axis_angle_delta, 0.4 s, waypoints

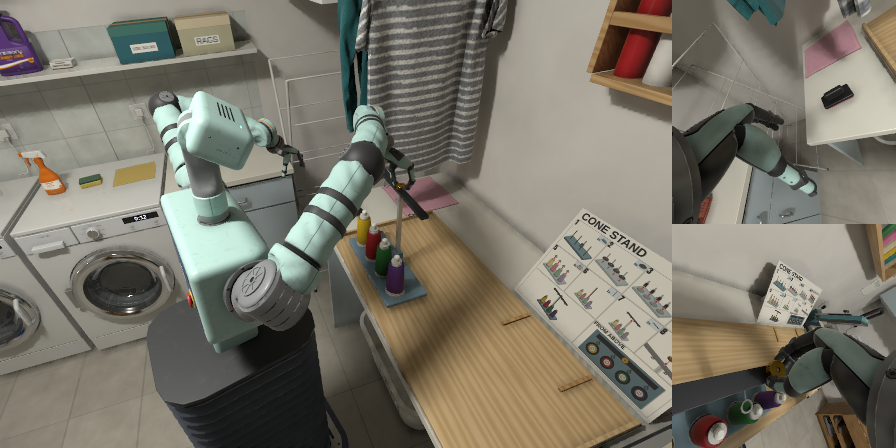R 532 16 318, 0 0 -100, 43 -90 0, 19, tips 14 23 104, 20 55 105, 6 54 105. L 382 443 227, 0 0 -100, -94 -34 1, 81, tips 13 10 103, 18 -89 104, 3 -90 105. Base. Camera -52 -672 861, 38 70 -60, 86 -51 -6

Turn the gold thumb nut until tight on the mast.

right position: 0.0 -0.1 0.0; rotation: -0.01 0.00 1.00 19.2; gripper: 2.3; thumb: 0.0 -0.3 0.0; index: 0.0 0.2 0.0; middle: 0.0 0.2 0.0
left position: 0.0 0.0 0.0; thumb: 0.0 0.0 0.0
base: 0.0 0.0 0.0
